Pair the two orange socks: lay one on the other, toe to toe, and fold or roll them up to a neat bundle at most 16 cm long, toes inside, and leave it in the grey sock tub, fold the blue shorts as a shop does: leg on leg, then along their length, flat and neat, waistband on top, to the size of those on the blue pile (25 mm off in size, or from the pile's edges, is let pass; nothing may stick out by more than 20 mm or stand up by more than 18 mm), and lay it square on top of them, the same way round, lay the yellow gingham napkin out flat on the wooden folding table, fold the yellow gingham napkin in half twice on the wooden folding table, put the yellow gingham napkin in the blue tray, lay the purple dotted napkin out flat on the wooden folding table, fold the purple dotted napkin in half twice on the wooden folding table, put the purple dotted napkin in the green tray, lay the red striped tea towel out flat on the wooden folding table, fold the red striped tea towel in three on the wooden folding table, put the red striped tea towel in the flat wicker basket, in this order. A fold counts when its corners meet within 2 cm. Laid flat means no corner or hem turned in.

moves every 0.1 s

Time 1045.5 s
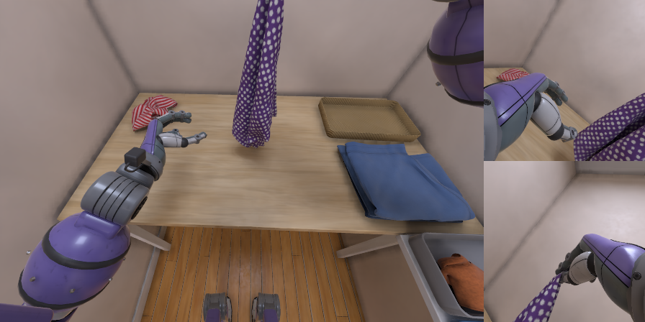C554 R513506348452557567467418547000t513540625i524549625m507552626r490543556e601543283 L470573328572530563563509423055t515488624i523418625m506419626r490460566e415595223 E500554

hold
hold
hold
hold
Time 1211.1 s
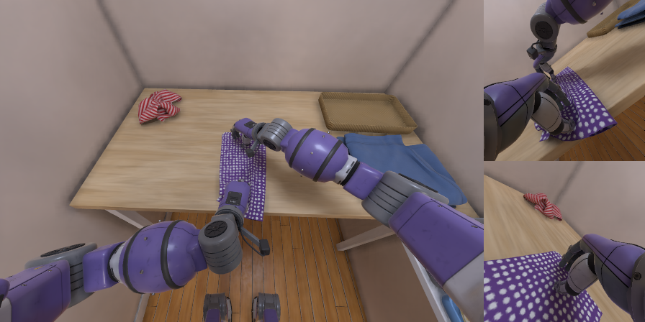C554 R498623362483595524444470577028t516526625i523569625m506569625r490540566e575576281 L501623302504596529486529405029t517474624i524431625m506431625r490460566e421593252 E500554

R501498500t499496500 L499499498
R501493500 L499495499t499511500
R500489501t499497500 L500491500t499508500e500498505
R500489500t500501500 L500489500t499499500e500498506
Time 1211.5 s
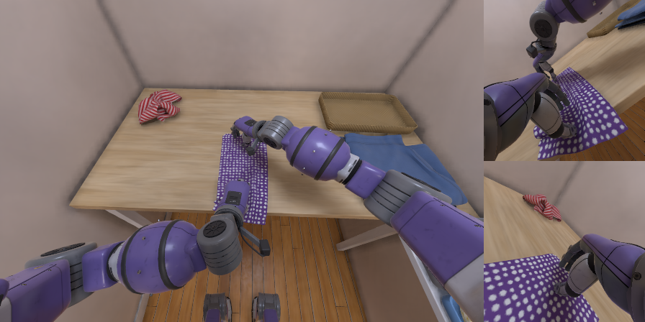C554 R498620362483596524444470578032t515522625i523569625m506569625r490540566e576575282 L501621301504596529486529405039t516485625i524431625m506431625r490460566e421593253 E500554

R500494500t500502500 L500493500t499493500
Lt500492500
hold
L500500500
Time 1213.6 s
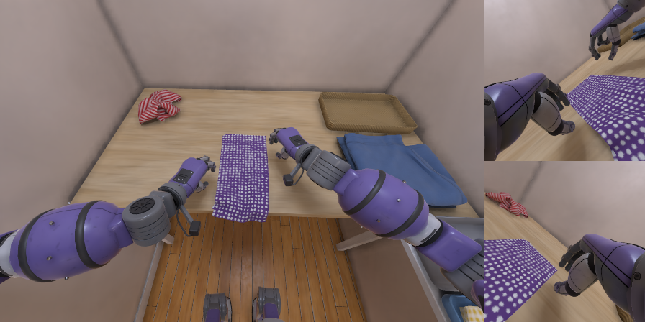C554 R530610343485588545471453583030t515524625i523569625m506569625r490540566e601581250 L474612316514589544472546416031t515476625i524431625m506431625r490460566e390568247 E500554

L498499501
hold
hold
B496500500
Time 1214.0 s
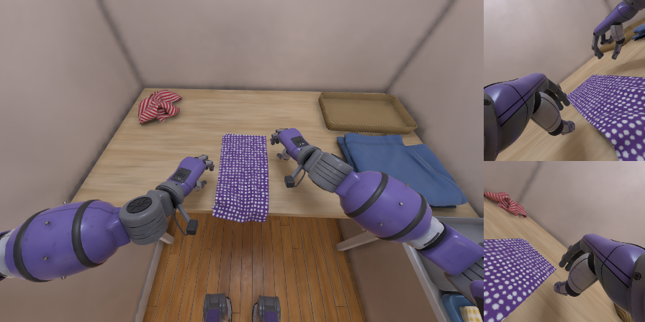C554 R530610342485588545472453583030t515524625i523569625m506569625r490540566e601581250 L473612316514588544472547416031t515476625i524431625m506431625r490460566e390568247 E500554

B485499500
R500499499 L500500499 B470498501
B456497502
B446496502
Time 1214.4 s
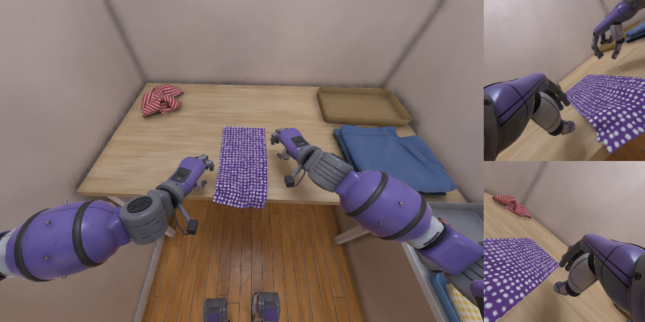C554 R530610342485588545472453584030t515524625i523569625m506569625r490540566e601581252 L473612316514589544472547416031t515476625i524431625m506431625r490460566e389568250 E500554

B443496502
B446496502
B452496501
B464497501
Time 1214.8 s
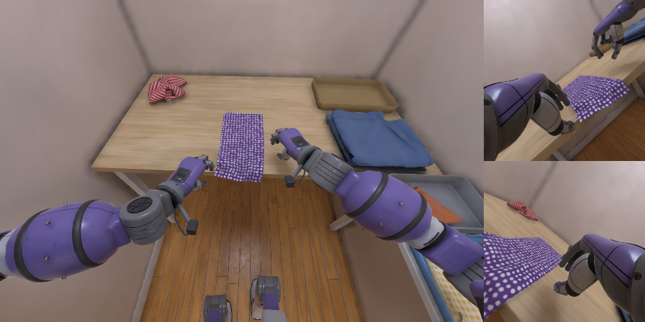C554 R530610342485588545472453583030t515524625i523569625m506569625r490540566e601581252 L473612317514588545472547416031t515476625i524431625m506431625r490460566e389568250 E500554

B480499501
hold
hold
hold
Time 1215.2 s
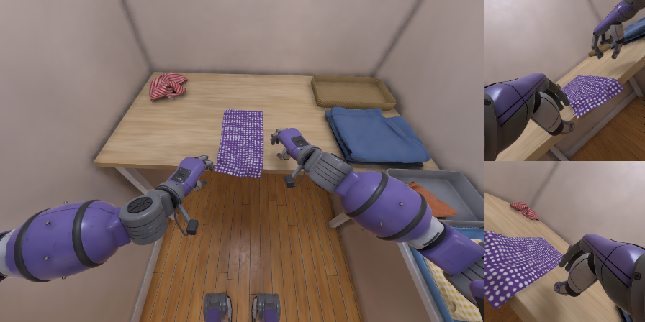C554 R530610342485588545472453584030t515524625i523569625m506569625r490540566e601581249 L473612316514588544473547416031t515476625i524431625m506431625r490460566e390568246 E500554

hold
hold
hold
hold
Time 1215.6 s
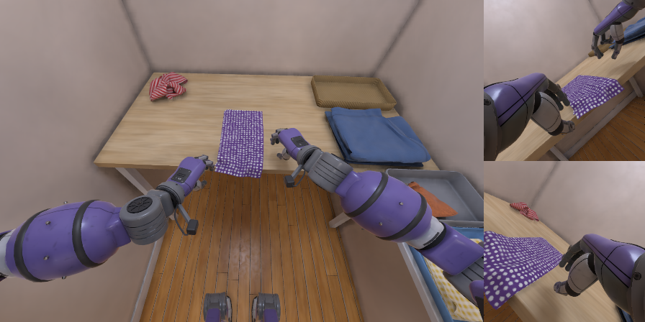C554 R530610342485588545472453583030t515524625i523569625m506569625r490540566e601581250 L473612316514588544472547416031t515476625i524431625m506431625r490460566e390568247 E500554

hold
Le502506494
Le504512487
Le506515483
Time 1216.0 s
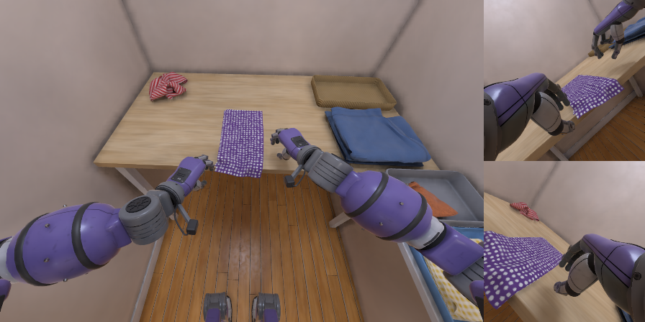C554 R530610342485588545472453583030t515524625i523569625m506569625r490540566e601581250 L473612316514588544472547416031t515476625i524431625m506431625r490460566e390570244 E500554

Le507515482
Le508516481
Le509516481
Le508513486
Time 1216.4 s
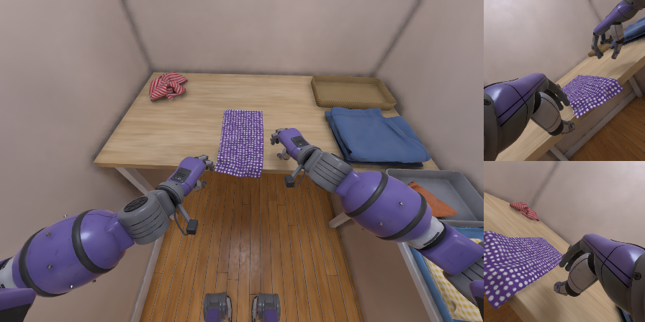C554 R530610342485588545472453583030t515524625i523569625m506569625r490540566e601581250 L473612316514589544472547416031t515476625i524431625m506431625r490460566e394577237 E500554

hold
hold
hold
hold
R497500497501500500500t500497499i500504500m500504500 L502503503503501499500t500503500i500496500m500496500
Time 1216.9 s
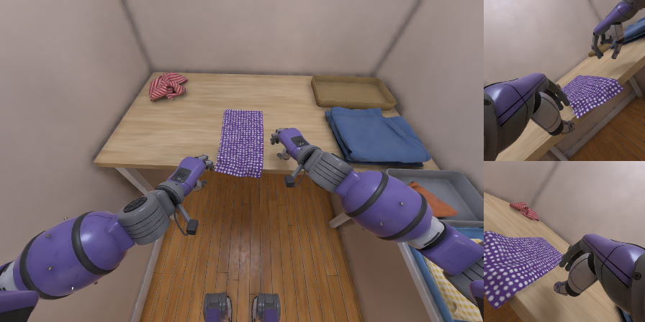C554 R530610342485588545472453583030t515524625i523569625m506569625r490540566e601581250 L473612316514588544472547416031t515476625i524431625m506431625r490460566e395578235 E500554

R493500493503500501500t500491499i500510500m500509500 L505506506505502498500t500509500i500491500m500490500
R489500489505501502500t500486500i500514500m500514500 L508509509508502497500t500514500i500486500m500486500
R486500486506501502500 L510511512511503496500
R486500485506500502500 L510513512510503496500
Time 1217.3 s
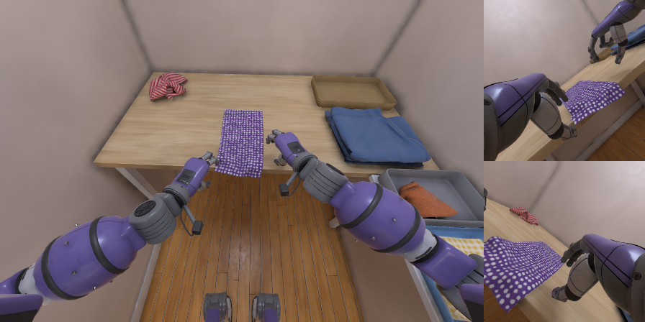C554 R526610338483585550474447581056t515511625i523582625m506583625r490540566e598585245 L477615321520582554472557423057t515489625i524417626m506417625r490460566e399583232 E500554

R487502484506500502500 L509514512509503496500
R488504483506499502500 L509517511506502498500
R489505483506499502500 L508519511504501499500
R491506484506499502500 L507517511
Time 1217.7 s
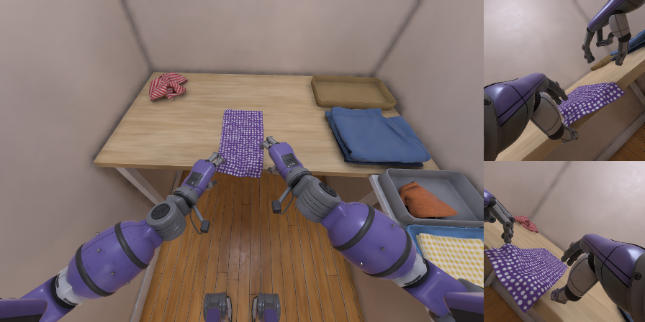C554 R521611331480580557474439575059t515509625i523584625m506584625r490540566e594591235 L481622326524576561472565430060t515491625i524416625m506416625r490460566e408590229 E500554

R493507486505498501500 L505515509
R495507489504498501500 L504511510
R496506492 L503507511
R497506495 L502503511
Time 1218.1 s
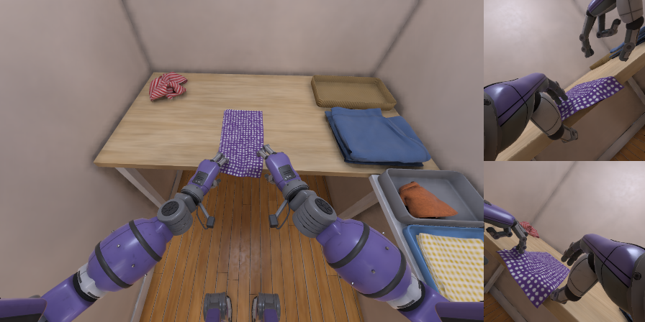C554 R518613326478576561474435571059t515509625i523584625m506584625r490540566e590593228 L482627330524575561472566430060t515491625i524416625m506416625r490460566e413594230 E500554

R498506498 L502501511
R498506498 L501500511
R498505498e498501497 L501500511
R499504499e499500498 L501500508
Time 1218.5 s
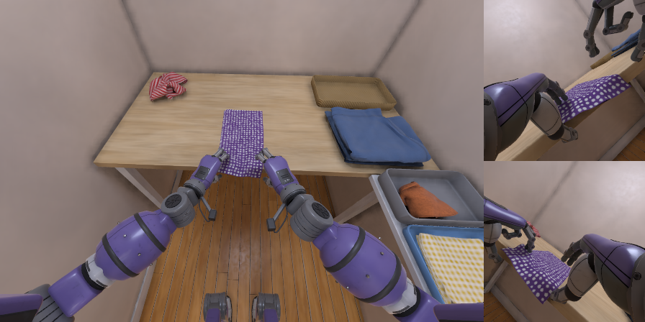C554 R517616325478576561474435571059t515509625i523584625m506584625r490540566e589594226 L483627335524575561472566430060t515491625i524416625m506416625r490460566e414594234 E500554

R499503499e499500499 L501500506
Re499501499
hold
hold
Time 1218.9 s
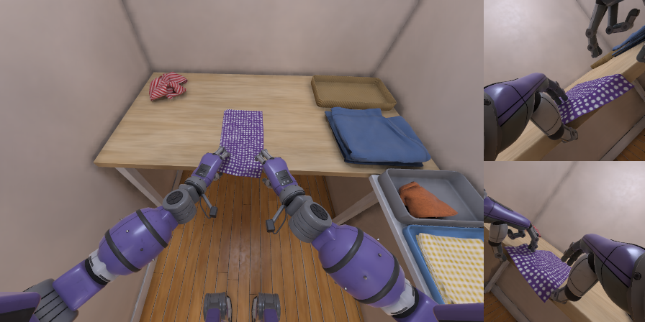C554 R517617325478576561474435571059t515509625i523584625m506584625r490540566e588594226 L483627337524576561472566430060t515491625i524416625m506416625r490460566e415594236 E500554

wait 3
R500500501 L500500501
hold
R500500501
hold
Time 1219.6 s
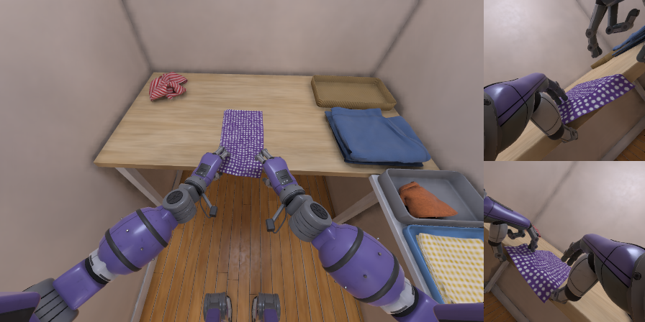C554 R517617325478576561474435571059t515509625i523584625m506584625r490540566e588594226 L483627337524575561472566430060t515491625i524416625m506416625r490460566e415594236 E500554

hold
L500497500
L500495501
L499493501
L499494501
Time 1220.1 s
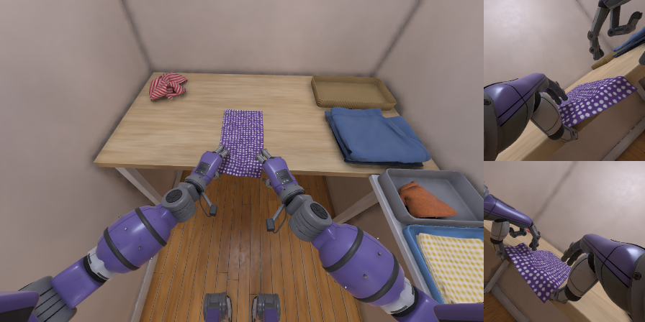C554 R517617325478576561474435571059t515509625i523584625m506584625r490540566e588594226 L483625337524575561472566430060t515491625i524416625m506416625r490460566e414593237 E500554

L499494501
L499494501
L499493501e493494506
L500494501
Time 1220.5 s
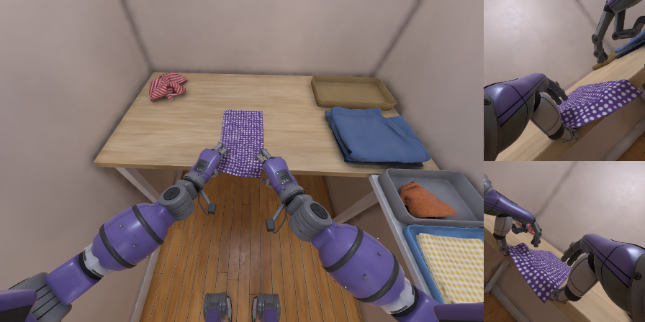C554 R517617325478576561474435571059t515509625i523584625m506584625r490540566e588594226 L483622338524575561472566430060t515491625i524416625m506416625r490460566e411592239 E500554

L499494501
L500494502
L499493503
L499494503
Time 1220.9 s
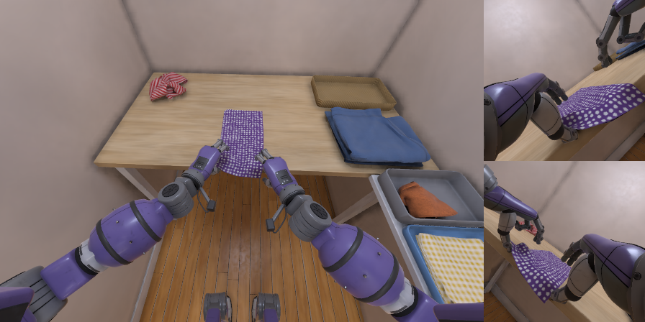C554 R517617325478576561474435571059t515509625i523584625m506584625r490540566e588594226 L483620339524575561472566430060t515491625i524416625m506416625r490460566e410590241 E500554

L499495503
L499496503499500500500
L499497505
L499499506499500500500
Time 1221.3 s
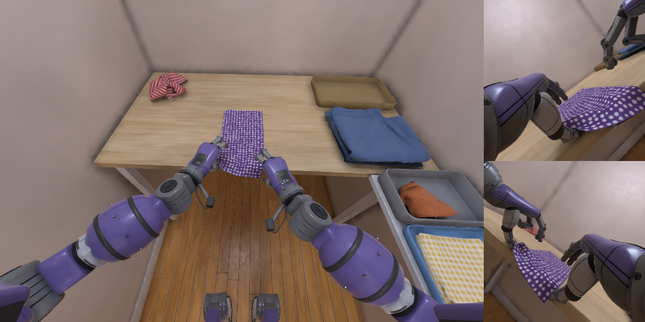C554 R517617325478576561474435571059t515509625i523584625m506584625r490540566e588594226 L482618340524576560472565429060t515491625i524416625m506416625r490460566e409589243 E500554

L500501507498500501500
L500501507
L499500507499500501500
L500500506498500500500
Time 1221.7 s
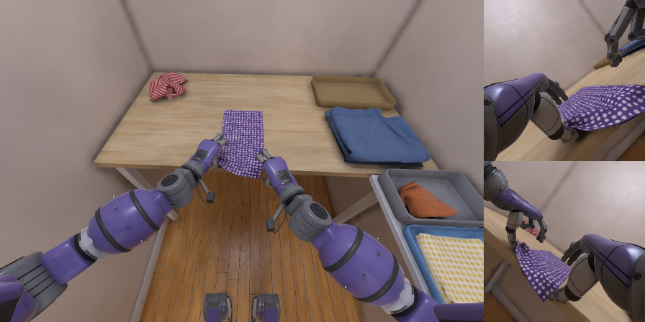C554 R517617325478576561474435571059t515509625i523584625m506584625r490540566e588594226 L482618343523577559471563428060t515491625i524416625m506416625r490460566e409588246 E500554

L499500506498500500500
L499500506
L499500504499500501500
hold
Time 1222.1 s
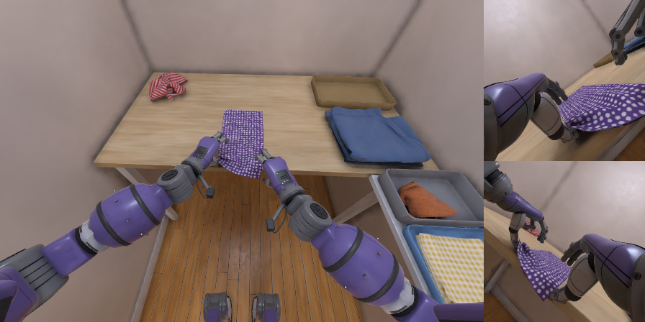C554 R517617325478576561474435571059t515509625i523584625m506584625r490540566e588594226 L482618345523579557471561427060t515491625i524416625m506416625r490460566e408587249 E500554

L500500500
hold
hold
L500500498501500500500
L501500495
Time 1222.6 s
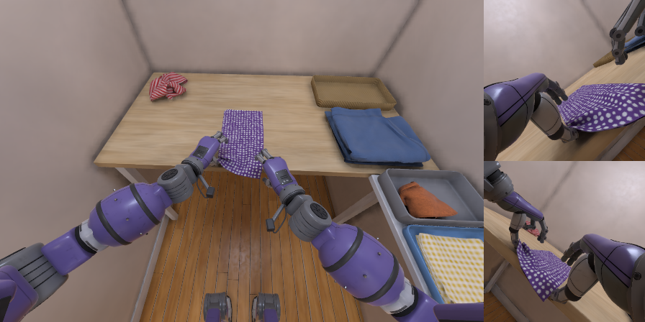C554 R517617325478576561474435571059t515509625i523584625m506584625r490540566e588594226 L482618345523579557471562427060t515491625i524416625m506416625r490460566e408587249 E500554

L501500492502500499500
L501500491502500499500
L501501489502500499500
L501501489502500499500
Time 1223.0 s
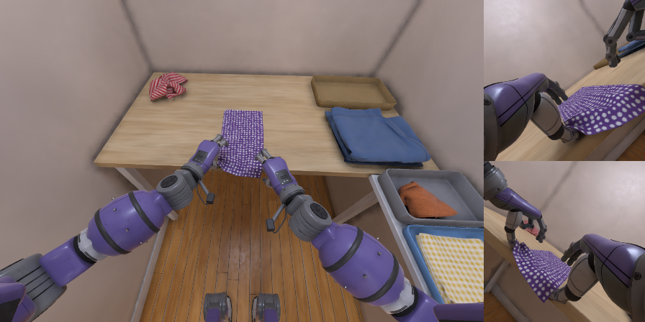C554 R517617325478576561474435571059t515509625i523584625m506584625r490540566e588594226 L482619341524577559471564428060t515491625i524416625m506416625r490460566e409589244 E500554

L501503491502500499500
L501505492
L501507493
L501508493
